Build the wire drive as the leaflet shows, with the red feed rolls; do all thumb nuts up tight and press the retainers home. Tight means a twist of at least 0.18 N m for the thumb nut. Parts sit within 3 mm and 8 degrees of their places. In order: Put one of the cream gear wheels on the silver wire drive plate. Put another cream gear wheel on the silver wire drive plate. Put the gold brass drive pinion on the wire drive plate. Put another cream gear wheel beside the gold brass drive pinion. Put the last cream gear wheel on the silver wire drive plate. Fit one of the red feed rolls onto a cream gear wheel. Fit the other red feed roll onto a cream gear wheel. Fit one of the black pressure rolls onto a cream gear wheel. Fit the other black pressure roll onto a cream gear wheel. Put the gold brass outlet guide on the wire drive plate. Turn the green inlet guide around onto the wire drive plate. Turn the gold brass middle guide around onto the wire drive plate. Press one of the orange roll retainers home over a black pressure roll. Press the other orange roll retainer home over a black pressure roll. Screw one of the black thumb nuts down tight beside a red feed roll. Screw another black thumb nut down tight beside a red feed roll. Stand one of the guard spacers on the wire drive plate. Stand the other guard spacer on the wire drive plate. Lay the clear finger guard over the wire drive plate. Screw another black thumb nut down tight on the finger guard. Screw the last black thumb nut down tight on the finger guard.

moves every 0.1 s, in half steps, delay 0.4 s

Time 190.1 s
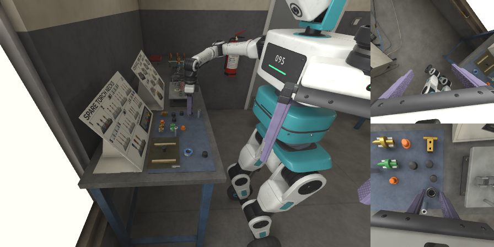C536 R506631458501600502512498599048e550557518 L548559294499600500416499555128e607525260

hold
hold
R500500500500500500494
hold
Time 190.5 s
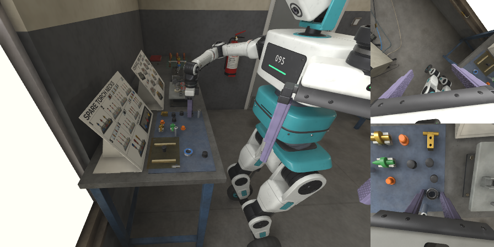C536 R506635457501600501512499599052e551559518 L548559294499600500416499555128e607525260

R500500500500500500494
hold
R498500501500500500494
hold
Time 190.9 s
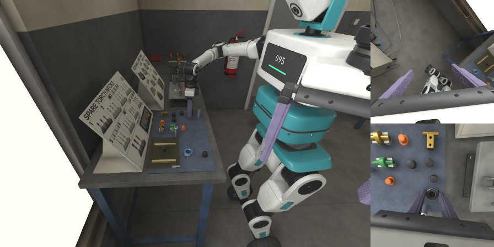C536 R506635458501600501512499599043e551559518 L548559294499600500416499555128e607525260

hold
hold
R500494500
R500486500
R500474500
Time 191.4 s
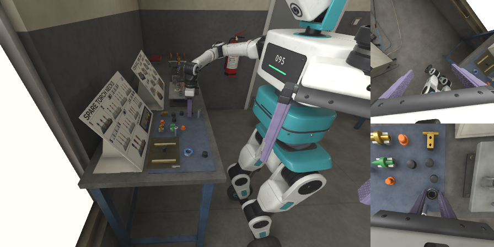C536 R506635458501600501512499599039e551559518 L548559294499600500416499555128e607525260

R500464497
R500450497
R498436501e498474504
R497426505
R492422512
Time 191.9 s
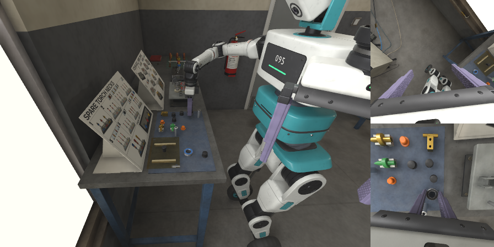C536 R506632458500600501512499599039e551558518 L548559294499600500416499555128e607525260

R474430532
R454446551
R442466565
R441480574501502502500
